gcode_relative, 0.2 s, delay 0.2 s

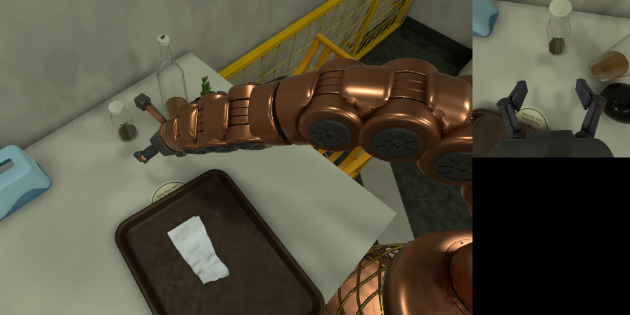R 772 288 91, 64 14 -75, 22 -97 0, 86. Camera 349 451 718, 35 -38 -86, -70 -71 4

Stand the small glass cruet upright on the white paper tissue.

G91 G1 X14.0 Y0.4 Z-2.9 A0.5 B-1.3 C-0.5 S85.8
